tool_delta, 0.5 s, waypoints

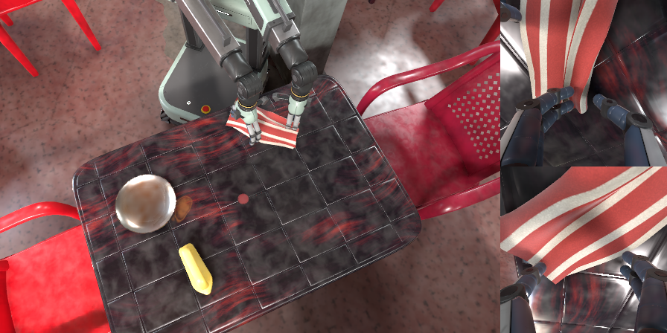R -17 1122 549, -8 99 -6, 59 0 -81, 111, tips 0 -65 146, 12 64 147, -12 63 147. L 156 1112 574, -2 100 -10, 23 10 97, 28, tips 0 23 146, 12 -22 146, -12 -22 147. Camera 1860, 0 94 34, 100 0 0

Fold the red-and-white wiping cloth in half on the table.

R498501475500500500501t500500500i500499500m500500500 L500498482500500500501t500500500i500499501m500500500
